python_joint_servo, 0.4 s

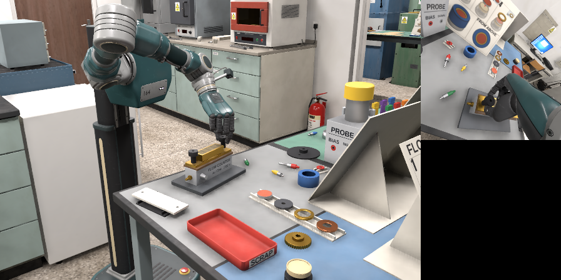R joints 122 32 -120 131 -112 81 -59, 450 -67 112, 0 0 -100, 93 -37 0, 10, tips 12 29 125, 17 65 126, 6 44 70, -10 41 63, -21 40 56. Torso joints 656. Base. Camera 1084 -1032 524, -54 77 -34, 82 57 -2
arm.servo_j([2.123, 0.554, -2.102, 2.286, -1.948, 1.411, -1.022])
arm.gripper.move(0.010)
arm.move_thumb(0.012, 0.029, 0.125)
arm.move_index(0.017, 0.065, 0.126)
arm.move_middle(0.006, 0.044, 0.070)
arm.move_ring(-0.010, 0.041, 0.063)
arm.move_little(-0.021, 0.040, 0.056)
torso.move(0.656)
base.move(0.000, 0.000, 0.000)

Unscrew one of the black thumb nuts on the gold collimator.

arm.gripper.move(0.018)
arm.move_thumb(0.013, 0.025, 0.125)
arm.move_index(0.015, 0.070, 0.126)
arm.move_ring(-0.010, 0.041, 0.062)
